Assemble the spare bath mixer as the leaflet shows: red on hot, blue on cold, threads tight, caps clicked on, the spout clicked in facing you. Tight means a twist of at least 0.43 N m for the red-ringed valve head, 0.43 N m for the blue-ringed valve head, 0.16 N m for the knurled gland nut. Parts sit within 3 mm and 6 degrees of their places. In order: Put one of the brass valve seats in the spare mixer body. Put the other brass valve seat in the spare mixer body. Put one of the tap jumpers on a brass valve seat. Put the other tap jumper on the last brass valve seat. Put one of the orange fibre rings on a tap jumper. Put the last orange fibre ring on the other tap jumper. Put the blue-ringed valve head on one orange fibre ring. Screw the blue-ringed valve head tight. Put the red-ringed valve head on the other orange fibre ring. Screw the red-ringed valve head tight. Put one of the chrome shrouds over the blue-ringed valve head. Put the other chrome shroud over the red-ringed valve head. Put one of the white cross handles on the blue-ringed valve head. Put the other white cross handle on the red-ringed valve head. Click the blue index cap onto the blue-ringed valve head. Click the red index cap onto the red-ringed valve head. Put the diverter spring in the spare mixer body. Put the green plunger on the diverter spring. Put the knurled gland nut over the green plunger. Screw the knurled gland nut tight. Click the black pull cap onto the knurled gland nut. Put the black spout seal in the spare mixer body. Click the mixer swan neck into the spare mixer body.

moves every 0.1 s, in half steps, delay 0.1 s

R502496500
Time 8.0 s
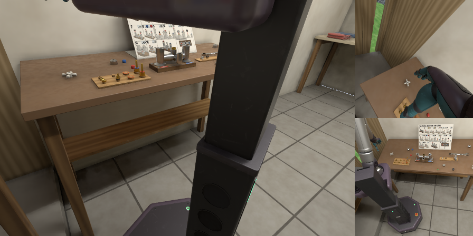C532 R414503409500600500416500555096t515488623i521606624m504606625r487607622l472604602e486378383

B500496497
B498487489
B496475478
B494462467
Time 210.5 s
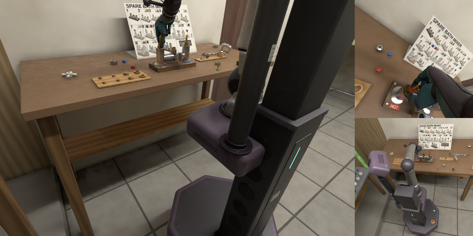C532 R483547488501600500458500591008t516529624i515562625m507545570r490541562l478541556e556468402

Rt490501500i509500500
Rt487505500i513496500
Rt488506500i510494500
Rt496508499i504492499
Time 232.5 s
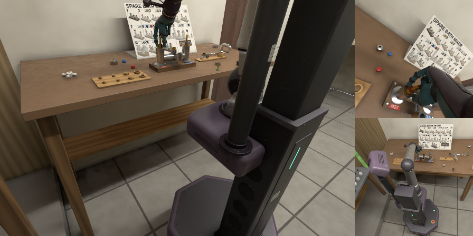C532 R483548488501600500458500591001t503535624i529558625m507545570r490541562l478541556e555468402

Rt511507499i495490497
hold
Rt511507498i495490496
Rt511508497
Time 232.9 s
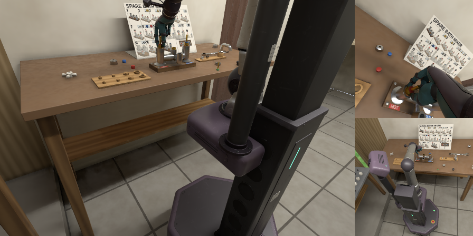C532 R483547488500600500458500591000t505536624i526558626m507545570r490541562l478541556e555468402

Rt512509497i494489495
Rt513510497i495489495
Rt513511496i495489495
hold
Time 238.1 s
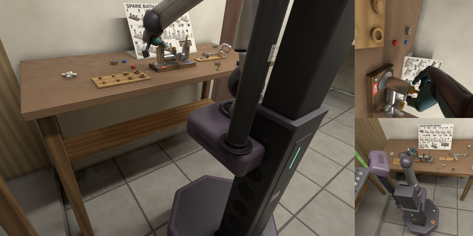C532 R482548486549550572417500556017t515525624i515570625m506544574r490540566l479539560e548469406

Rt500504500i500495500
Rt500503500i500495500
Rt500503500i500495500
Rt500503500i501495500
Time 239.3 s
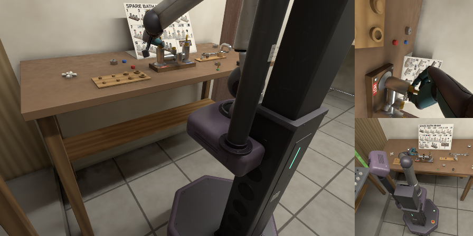C532 R482548486549550572418500557004t515533623i516560625m506544572r490540564l479539557e548469406

Rt503528488i506471486m500500497r500500497l501501498
Rt504534484i507467482m500500497r500500497l500500498
Rt505539480i508462478m500500497l500500498
R502496500498506500500t506543476i509459473m500500497r500501497l500500498
R500496502498518500500t507546471i511455468m500500497l500501498
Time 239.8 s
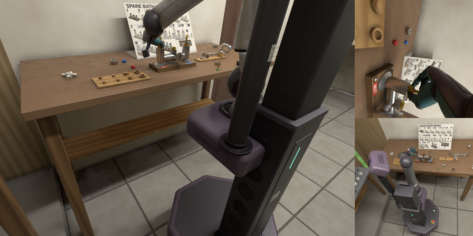C532 R482548486549550572418500557004t515533623i516560625m506544567r490540559l479540554e548469406

R499496504500530500500t507548470i511454466m500500497r500501498
R497496505500540500500r499501498l500501499e447514539
R495496505500546500500t508546470m500501498l500501499
R496494507500548500500
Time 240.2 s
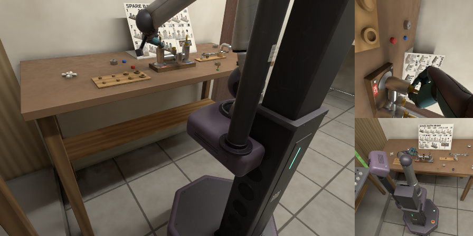C532 R482548486559550563427499569003t514533623i516560624m506544564r490541557l479541552e543470409

R497494505500546498500t509547470i511454468r500502499
R497494505500544498500
R497494505500540498500
R499494504500538500500t510548468
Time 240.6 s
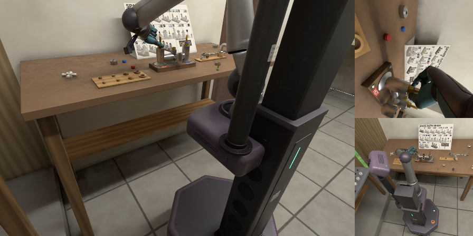C532 R482548487573550547446500584004t513533624i516559623m506545563r490543556l478542551e534473415

R499494504500534500500
R499494502500530500500t511549468i510456470
R500494502500526500500
R500494502500522498500
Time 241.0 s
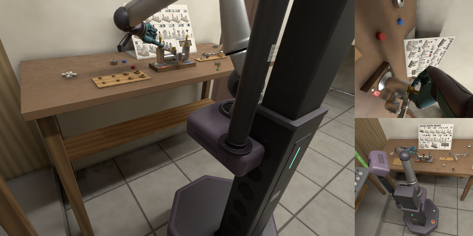C532 R482548487579550534461499592004t512532624i516559623m506545563r490543556l478542551e527476419

R500494502500518498500
hold
hold
hold
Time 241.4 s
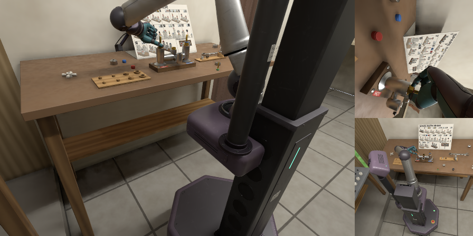C532 R482548487582550528468500595005t512532624i517559623m506545563r490543556l478542551e524478420

hold
Rt513549467i510456471
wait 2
Rt506529488i504475489
Rt499500500i500499500
Rt500498500i500502500
R504496499t500497499i499505500
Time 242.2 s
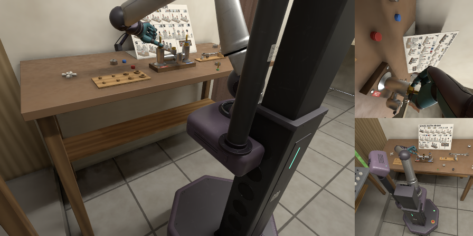C532 R481548487582550528468500595007t512529624i517559624m506545563r490543556l478542551e524478420

Rt501490499i499511501m500500502r500499502l500499501
Rt503490500i499514502m500499507r500497503l500498504
Rt502494500i499509501m500498507r500499505l500499503
Rt502500501i500501501m500499507r500499503l501499505
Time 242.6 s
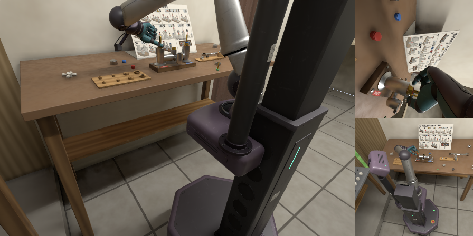C532 R482548487583550527469500595022t514521624i516572625m506544567r490541558l478540553e523478421

Ri500497500m500500505r500500502
Rr500501504l501499504
Rm500500502r500500504
hold
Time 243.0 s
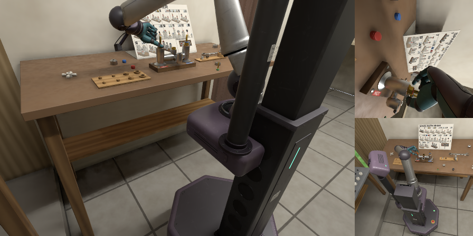C532 R482548487583550527469500595020t515522625i516571625m506544573r490541564l479539559e523478421

Rl500500501
Rr500499501
Ri499500500
Rr500499501
Rr500500501
hold
hold
R504498501
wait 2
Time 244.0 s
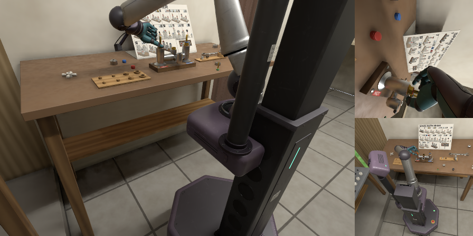C532 R482548487583550527469500595020t515522625i515571625m506543574r490540566l479539560e523478421

R502498500
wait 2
R493492496
R484484493
R475480489
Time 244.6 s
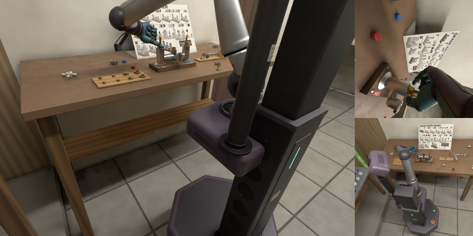C532 R481548487583550527469500595020t515522625i515571625m506543574r490540566l479539560e523478421

R473478490
R480484492
hold
hold
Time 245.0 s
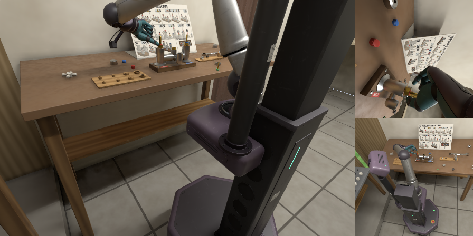C532 R477546486583550527469500595020t515522625i515571625m506543574r490540566l479539560e521479421

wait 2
Ri500502500m500500501
Rt500492501i501510502m499501512
R504496499t500480501i503521501m498511532
Rt500471499i506528499m498539547
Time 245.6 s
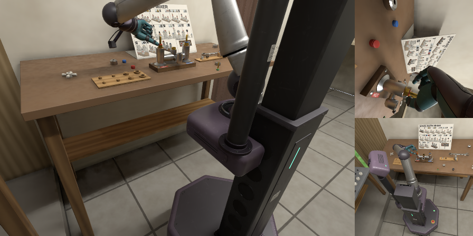C532 R477545486583550527469500595034t515514626i516582627m506544588r490540566l479539560e521480421

Rt500474498i505523498m498559538
Rt500484497i506514498m502547518
Rm502529503
hold
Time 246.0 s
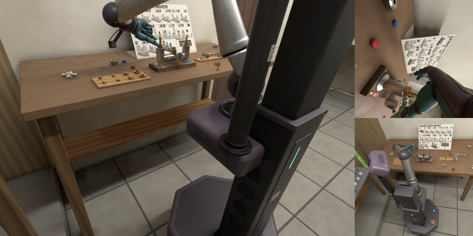C532 R477545486583550527469500595096t515489623i523605625m506601626r490540566l479539560e521479421

hold
hold
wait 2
R490486502497498507500t500514502i500489501m500492500
R477476505495496515500t500517502i500486501m500489500
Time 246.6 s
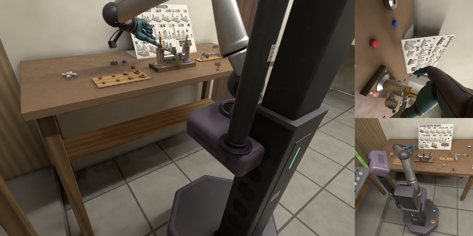C532 R477545486583550527469500595096t515488623i524605624m506606626r490540566l479539560e521479421

R449470512491492531500t500516501i500487500m500489499
R424474518484488545500t500511500i500489500m500489500
R397482526479484558500t500510500i500488500m500488500
R380492530473480568500t500507500i500495500m500488500
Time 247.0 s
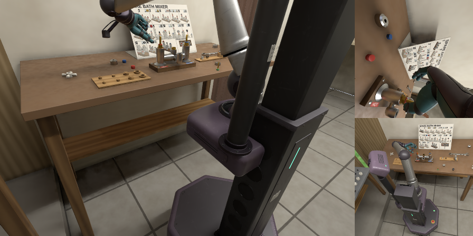C532 R468542488572564527465500594066t515508625i523587625m506591625r490540566l479539560e522479421

R370504534468478573500i500495500m500495500
R365516536466478576500t500499500i501500500
R365532538462478577500t501509499i500494500m500496499r500500499l500500499e499528566
R367546537462480575500t500499500i500499500m500499500r499500500l501500500
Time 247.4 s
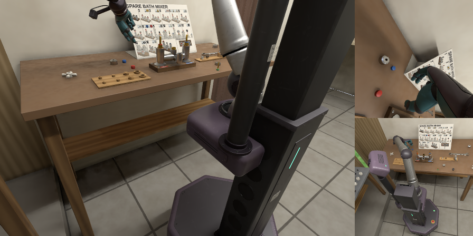C532 R446545493540590519455501589055t515512625i524582625m506583625r490540566l479539560e522481426

R385562535466482563500t501513499i499493500m500493499r500500498l500500499
R408572528471486552500t500496500i500501500m501500500r500500501l500500501
R439570518480490536500t500497500
R465562510487494524500r500500501
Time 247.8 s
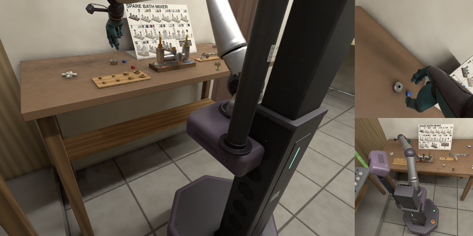C532 R426556497507600504446501584045t515518624i523578626m506579625r490540566l479539559e521487437

R487540505
Ri500501500
hold
R502500500
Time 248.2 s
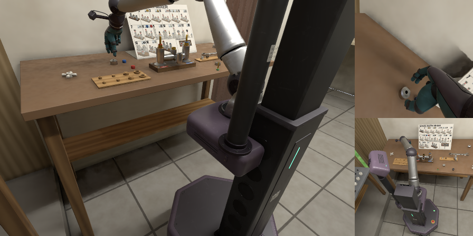C532 R423562498500600500445500583051t515514624i524580625m507581625r490540566l478539560e520489441

hold
hold
R504514499
R504530501
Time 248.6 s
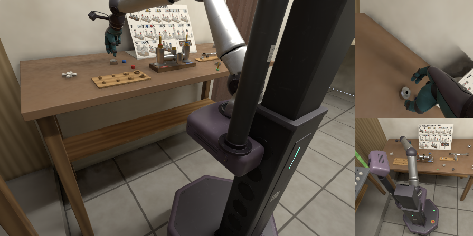C532 R423563498500600500445500583051t515514624i524580625m507581625r490540566l478539560e520490441

R504544501
R504548501
R504540501
R504530499
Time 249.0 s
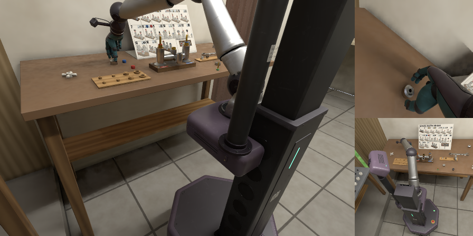C532 R423569498500600500445500583051t515514624i524580625m507581625r490540566l478539560e519491442

R504518499
hold
R502500500
hold
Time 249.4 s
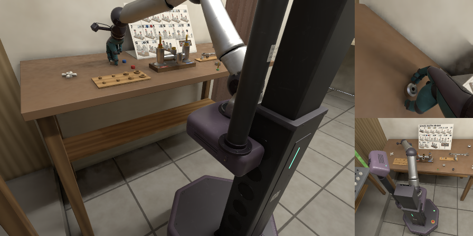C532 R423573498500600500445500583051t515514624i524580625m507581625r490540566l478539560e518491442

hold
Rt500505500i500495500m500495500
hold
Rt500505500i500495500
Rt500504500i500495500m500496500
